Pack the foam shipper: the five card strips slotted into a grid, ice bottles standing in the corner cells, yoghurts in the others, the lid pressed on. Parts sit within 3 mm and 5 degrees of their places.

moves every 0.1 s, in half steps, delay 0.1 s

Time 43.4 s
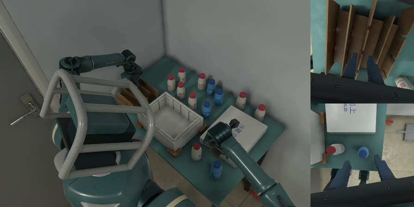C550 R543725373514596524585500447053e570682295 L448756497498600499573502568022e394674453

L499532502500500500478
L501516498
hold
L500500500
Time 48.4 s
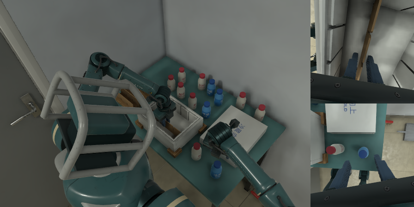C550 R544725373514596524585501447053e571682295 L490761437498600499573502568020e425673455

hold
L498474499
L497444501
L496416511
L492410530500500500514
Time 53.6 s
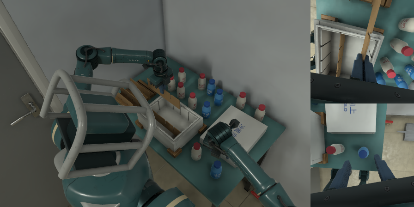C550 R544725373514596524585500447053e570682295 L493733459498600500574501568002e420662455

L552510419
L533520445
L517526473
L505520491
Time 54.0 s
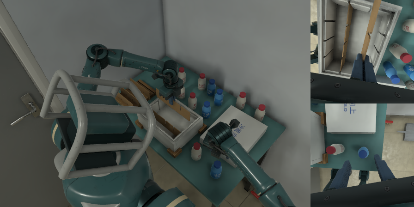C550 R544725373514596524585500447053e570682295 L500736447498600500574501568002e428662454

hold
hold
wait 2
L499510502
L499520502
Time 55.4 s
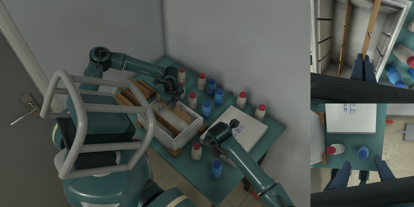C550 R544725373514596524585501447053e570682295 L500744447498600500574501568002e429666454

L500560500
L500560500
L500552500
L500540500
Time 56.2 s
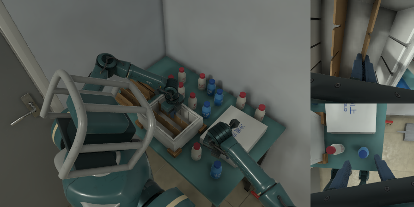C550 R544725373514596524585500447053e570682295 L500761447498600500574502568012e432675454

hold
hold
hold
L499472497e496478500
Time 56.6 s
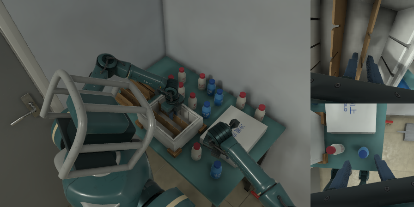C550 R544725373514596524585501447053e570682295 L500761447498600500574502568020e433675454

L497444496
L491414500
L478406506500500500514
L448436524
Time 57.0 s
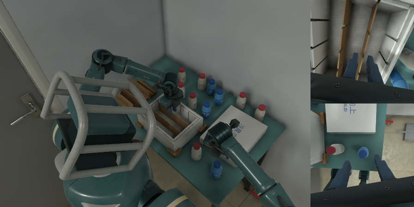C550 R544725373514596524585501447053e571682295 L498745447498600500574501568020e427666455

L414478539
L392506550e392502502
L387512551
R500500500 L387514551
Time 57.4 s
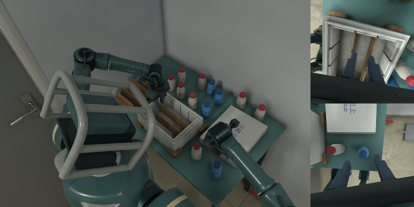C550 R544725373514596524585501447053e570682295 L478743457499600500574501568034e406666455

L388514554
L389514555
L395514554
L409512544
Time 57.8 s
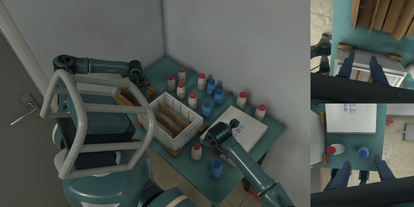C550 R544725373514596524585501447053e570682295 L455746468499600500574501567034e385671450

L426508534
L444506526
L460504519
L479502509
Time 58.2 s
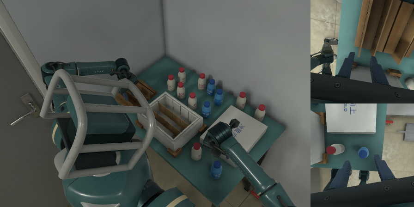C550 R544725373514596524585501447053e570682295 L443748474498600500574501568034e376674445

hold
hold
hold
L485512515500500500488
L469522531
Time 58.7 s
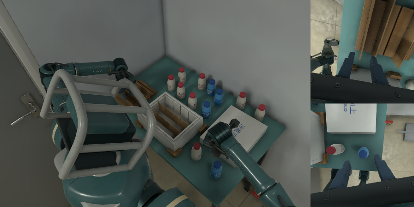C550 R544725373514596524585501447053e570682295 L442748474498600500574501568034e376674445

L458530543
L457532545
L468540533
L481546517
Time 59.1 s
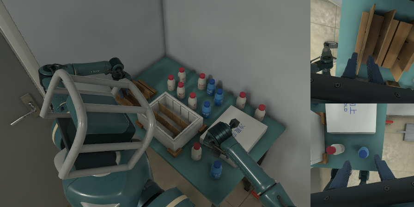C550 R544725373514596524585501447053e570682295 L433754483498600500574502568022e374675444

L493544508
L498532503500500500478
L502516501
L500506500
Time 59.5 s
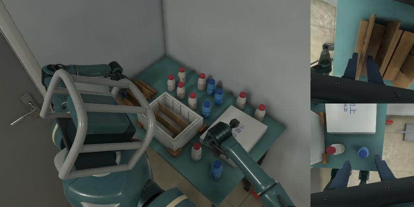C550 R544725373514596524585500447053e570682295 L432762484498600500574502567012e377676446

L500500500
hold
L500500500
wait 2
L500468500
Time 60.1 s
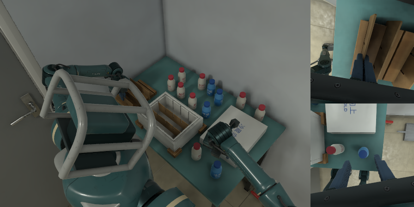C550 R544725373514596524585501447053e570682295 L432763484498600500574501567002e377676446

L502434501
L503398502
L508384498500502500500
L526392482499512502500
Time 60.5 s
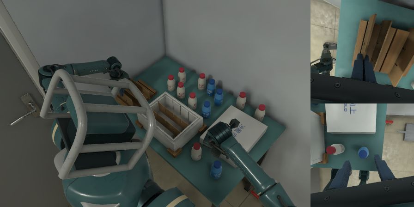C550 R544725373514596524585501447053e570682295 L433747485499600500574501567002e372675443

L547416464499526502500
L576452446499546502500
L597482433500562500500e551476528
L608498425500568500500
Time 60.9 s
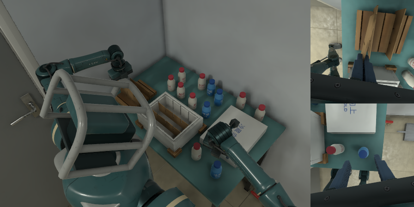C550 R544725373514596524585500447053e570682295 L444733476498600500588502548002e378672446

L612496422500568500500
L614496419498568499500
L615496420498570499500e600474530
L615496420498570499500e610474524
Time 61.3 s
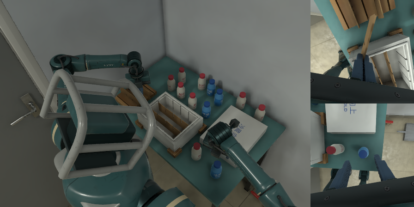C550 R544725373514596524585500447053e570682295 L467732460498600501600502500002e396667453

L611496420500568500500e612478516
L606498420500568500500e614486509
L600500423498568499500e609494501
L593504431498562499500e604500494
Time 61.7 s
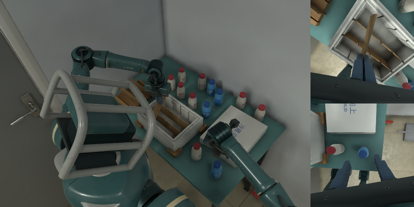C550 R544725373514596524585500447053e570682295 L489731443498600502588503452002e420663455

L582510443499552497500e591502489
L554522464501534498500
L529530482
L508524493500504500500
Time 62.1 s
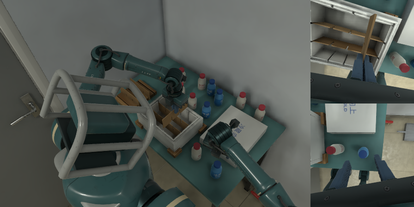C550 R544725373514596524585500447053e570682295 L504735433499600502568502427002e434665453

hold
hold
hold
hold
L501510503
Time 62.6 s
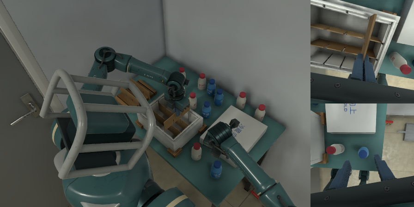C550 R544725373514596524585501447053e570682295 L504737432499600502568502426002e435665453

L501522503
L501530503
L502526501
L502516501
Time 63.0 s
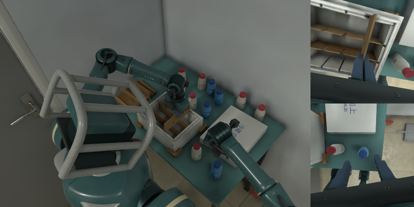C550 R544725373514596524585500447053e570682295 L505742433499600502568502426002e436668453

L500506500
hold
hold
hold
L500524500
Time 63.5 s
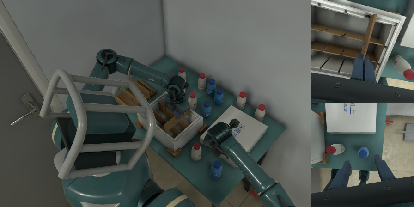C550 R544725373514596524585501447053e570682295 L505742433499600502568502426002e436668453

L500548500
L498562499
L498558499
L499552497
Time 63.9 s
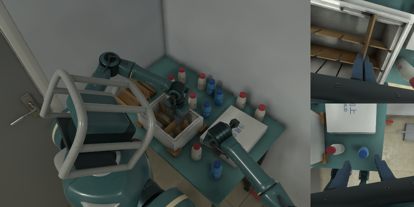C550 R544725373514596524585500447053e570682295 L504753433499600502568502426002e437674453

L502544497
L501534498
L500524500501500498518
L500514500
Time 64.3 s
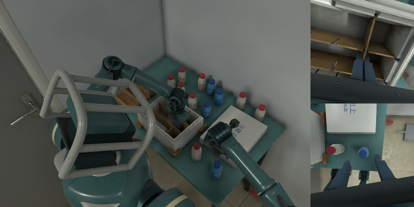C550 R543725373514596524585500447053e570682295 L504760432500600502568502426007e439677453

hold
hold
hold
hold
hold
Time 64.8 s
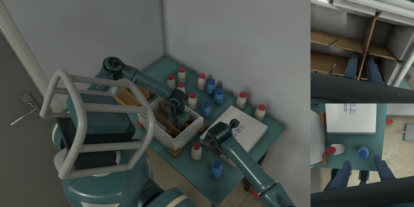C550 R544725373514596524585501447053e570682295 L505761432500600503568502426020e439678452

L497468501
Re500502500 L495436502500498500500e486462504
L490412506500496500500e476450505
L481412514499488502514e465452506
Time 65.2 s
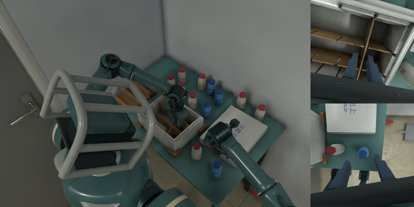C550 R544725373514596524585501447053e570682295 L504750433500600503569502427020e436672453

L459440537497466501500
L438476557500442500500
L423500569500430500500
L417506571499428502500
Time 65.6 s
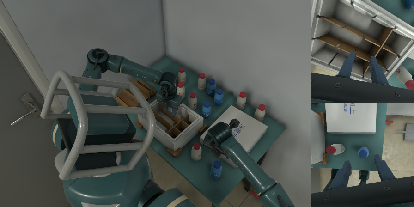C550 R544725373514596524585501447053e570682295 L494743441500600502586501450034e426668455

L415510574499426502500
L413512578500426500500e412502494
L412510577500428500500
L410506571500428500500
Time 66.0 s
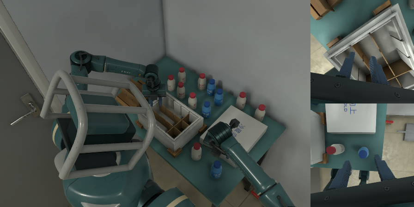C550 R544725373514596524585501447053e570682295 L477744457499600501600501500034e407669455

L412508568500428500500
L415510572502428501500
L421512568501432503500
L430512560499442502500
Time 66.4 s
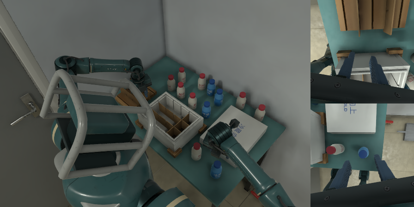C550 R544725373514596524585501447053e570682295 L457747473498600500583502555034e388672451

L446510548500464500500
L462506536
L480502519
hold
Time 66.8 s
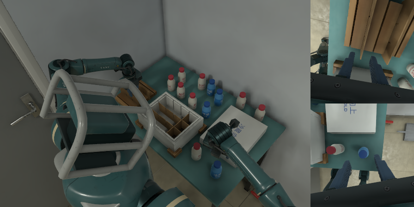C550 R544725373514596524585501447053e570682295 L449748481498600499573502568034e384674449

L500500500
hold
L498502503500500500488
L487512516
L474522531
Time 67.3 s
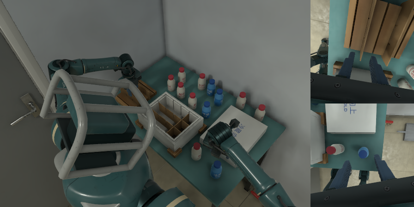C550 R544725373514596524585501447053e570682295 L448748481498600500574501568029e384674449

L462528543
L460532547
L470540534e506504506
L483548518e512504507
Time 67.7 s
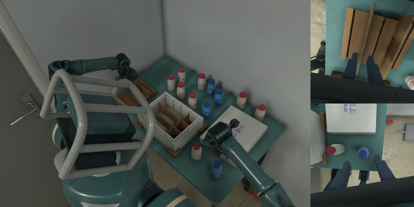C550 R544725373514596524585501447053e570682295 L441755490498600499573502568022e384675449

L494542506
L497532501500500500478
L500516500
hold
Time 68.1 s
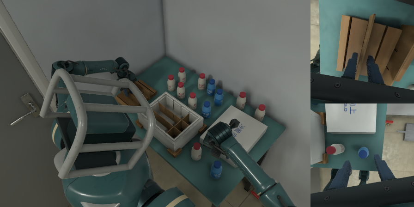C550 R544725373514596524585501447053e570682295 L440762491498600499574502568020e386676450

hold
hold
hold
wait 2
L499470502
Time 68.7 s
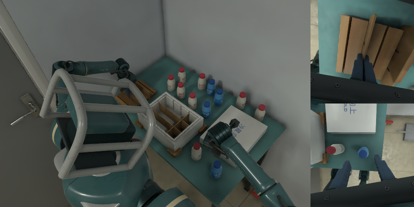C550 R544725373514596524585500447053e570682295 L440763491498600499574502568002e386676450

L498434503
L500398504
L501382503500502500500
L512388491500508500500
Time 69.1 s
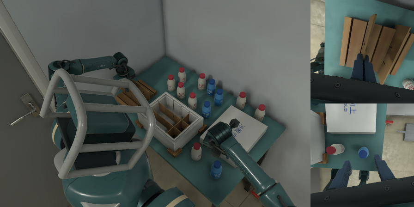C550 R544725373514596524585500447053e570682295 L439747492499600500574501568002e381673448

L526410473499518502500
L552448451499540502500
L575482434499560502500e530480512
L589502426500570500500
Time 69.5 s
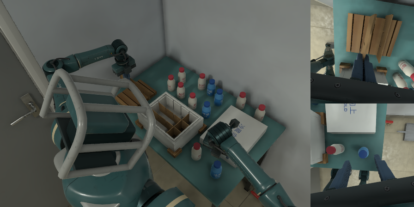C550 R544725373514596524585500447053e570682295 L447732485498600500586502551002e383670449

L592502425500570500500
L590502424500570500500
L590502424498570499500
L590502424498570499500
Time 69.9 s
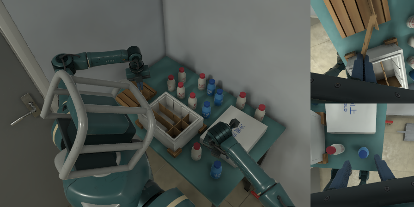C550 R544725373514596524585500447053e571682295 L465732469498600502600502503002e395667453

L589502426500570500500
L585500426500570500500
L584500428498570499500e583486507
L577500435498564499500
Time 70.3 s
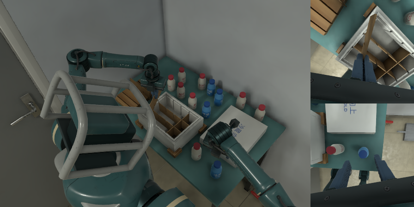C550 R544725373514596524585500447053e570682295 L483733454498600502589502454002e412665455

L567504446500556500500
L544518463500536500500
L522526480501516498500
L508520493
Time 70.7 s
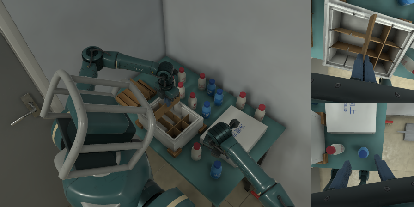C550 R544725373514596524585501447053e570682295 L495735444499600502568502427002e423666455

hold
hold
hold
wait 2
L499500502
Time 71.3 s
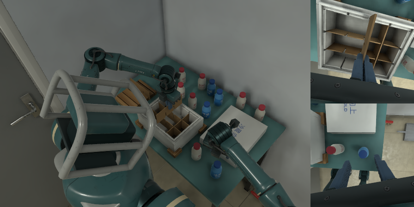C550 R544725373514596524585501447053e570682295 L496737443500600502568502427002e424666455

hold
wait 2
L498510499
L496522495
L496528495
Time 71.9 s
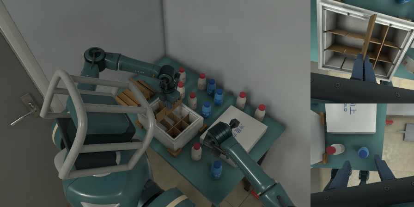C550 R544725373514596524585501447053e570682295 L495738443500600502568502427002e423667455

L499526497
L500516500
hold
hold
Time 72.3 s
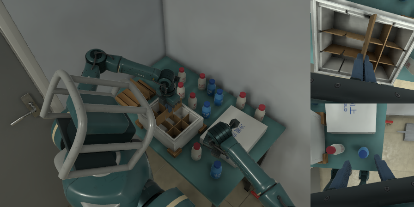C550 R544725373514596524585501447053e570682295 L495742443500600502568502427002e424669455

hold
L500500500
L500504500
L498520499
L497540496
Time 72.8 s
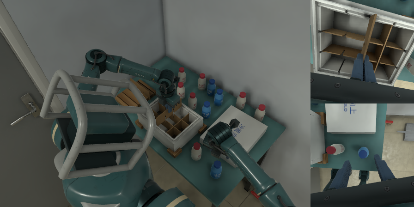C550 R544725373514596524585501447053e570682295 L495744443500600503568502427002e424669455

L498556499
L499558502
L500552500e514518499
L501544498
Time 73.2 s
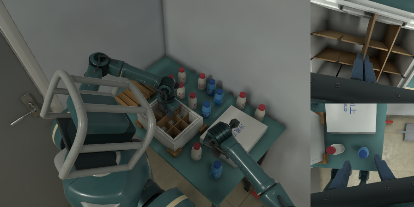C550 R544725373514596524585500447053e570682295 L495755443499600502568502427002e426674455

L501534498
L498526499498500499518
L498514499
L498504499500500500500
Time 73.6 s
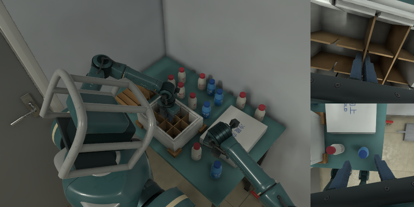C550 R544725373514596524585500447053e570682295 L495760443500600502568501427014e427677455

hold
hold
hold
L500472500
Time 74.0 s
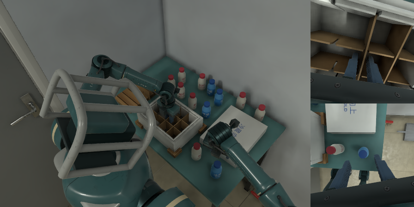C550 R544725373514596524585501447053e570682295 L494760442500600502568502427020e427677455

L499442502
L497416510500496500500
L491414520500490500514
L479442541500466500500
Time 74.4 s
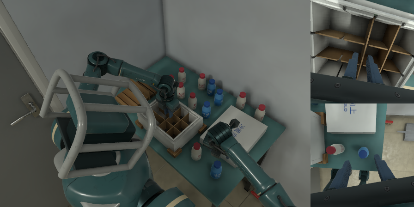C550 R544725373514596524585501447053e570682295 L494746444500600502570502429021e423670456

L469478560499442502500
L459500573499430502500e459494500
L456506576500428500500
L453506577500428500500
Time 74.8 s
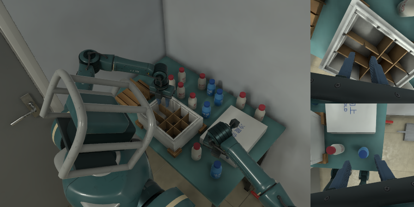C550 R544725373514596524585501447053e570682295 L486743458499600502594502467034e414669456

L452508574500428500500
L452510574500428500500
L453510577500428500500
L453510577500428500500
